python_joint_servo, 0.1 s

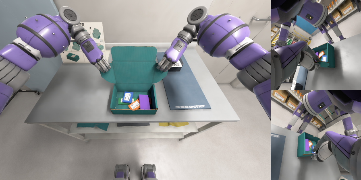R joints 93 34 -64 64 114 -104 -119, 511 -146 1013, 10 29 -95, -84 53 7, 8, tips 15 29 125, 21 51 126, 4 53 126, -12 63 122. L joints 93 36 -65 65 115 -104 -120, 506 159 1014, 10 -29 -95, 85 53 -7, 4, tips 15 -33 125, 21 -51 125, 4 -53 126, -12 -58 121. Torso joints 473. Base. Head 0 54. Camera 139 0 1351, 58 0 -81, 0 -100 0
right.servo_j([1.626, 0.588, -1.118, 1.109, 1.994, -1.811, -2.080])
right.gripper.move(0.008)
right.move_thumb(0.015, 0.029, 0.125)
right.move_index(0.021, 0.051, 0.126)
right.move_middle(0.004, 0.053, 0.126)
right.move_ring(-0.012, 0.063, 0.122)
left.servo_j([1.625, 0.623, -1.126, 1.130, 2.009, -1.819, -2.098])
left.gripper.move(0.004)
left.move_thumb(0.015, -0.033, 0.125)
left.move_index(0.021, -0.051, 0.125)
left.move_middle(0.004, -0.053, 0.126)
left.move_ring(-0.012, -0.058, 0.121)
torso.move(0.473)
base.move(0.000, 0.000, 0.000)
head.move(0.001, 0.951)

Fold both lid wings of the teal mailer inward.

right.servo_j([1.624, 0.592, -1.117, 1.117, 1.995, -1.809, -2.076])
right.gripper.move(0.000)
right.move_thumb(0.019, 0.065, 0.109)
right.move_index(0.020, 0.035, 0.116)
right.move_middle(0.005, 0.040, 0.120)
right.move_ring(-0.012, 0.058, 0.120)
left.gripper.move(0.000)
left.move_thumb(0.018, -0.055, 0.117)
left.move_index(0.020, -0.040, 0.120)
left.move_middle(0.004, -0.049, 0.123)
left.move_ring(-0.012, -0.056, 0.121)
head.move(0.003, 0.950)
